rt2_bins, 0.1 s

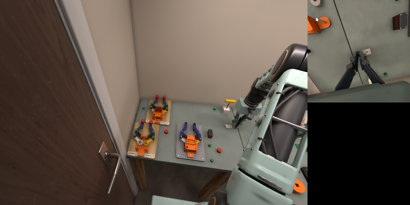R 549 -248 837, 0 0 -100, 0 100 0, 6. Base. Camera -1 146 1536, 68 10 -73, 14 -99 0

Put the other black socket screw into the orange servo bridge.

0 128 128 131 128 128 128 255 128 128 128
